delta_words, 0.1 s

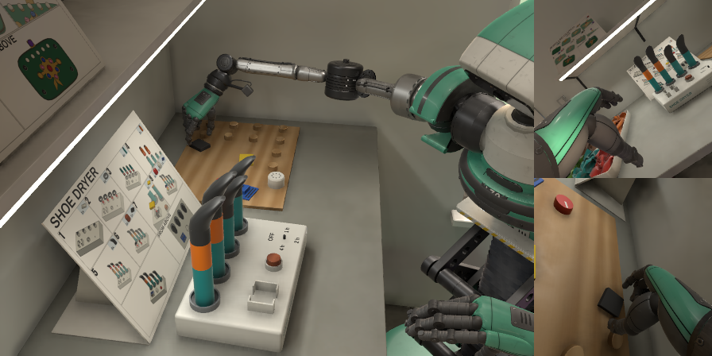R -191 761 1405, -14 98 13, -66 0 -75, 41, tips 15 8 125, 15 86 126, 6 43 75, -10 41 65, -22 39 59. L 252 605 520, -59 79 18, 75 62 -24, 96, tips 15 12 123, 21 -106 124, 4 -106 125, -13 -107 122, -28 -104 102. Base. Camera 806, 0 54 84, 100 -1 0

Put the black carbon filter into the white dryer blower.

R down 5 tipaway 0 close 4t500502500i500496500m500500500r500500500l500500499 L right 0 B500500500
